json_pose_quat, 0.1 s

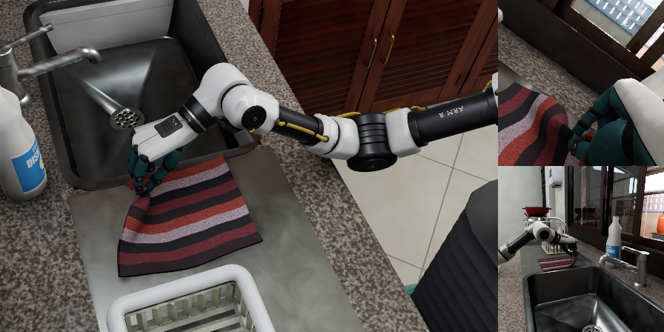R 706 -333 914, 39 16 -91, 90 14 41, 0, tips 15 38 123, 16 54 125, 6 45 63, -11 43 56, -22 42 51. Camera 822 288 1785, -28 -55 -79, -93 36 8
{"arm": {"position": [0.706, -0.333, 0.914], "rotation": [0.101, 0.626, 0.749, 0.192], "gripper": 0.000, "thumb": [0.015, 0.038, 0.123], "index": [0.016, 0.054, 0.125], "middle": [0.006, 0.045, 0.063], "ring": [-0.011, 0.043, 0.056], "little": [-0.022, 0.042, 0.051]}}

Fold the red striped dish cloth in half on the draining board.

{"arm": {"position": [0.699, -0.331, 0.913], "rotation": [0.139, 0.595, 0.748, 0.261], "thumb": [0.019, 0.067, 0.109], "index": [0.022, 0.026, 0.109], "little": [-0.021, 0.041, 0.051]}}
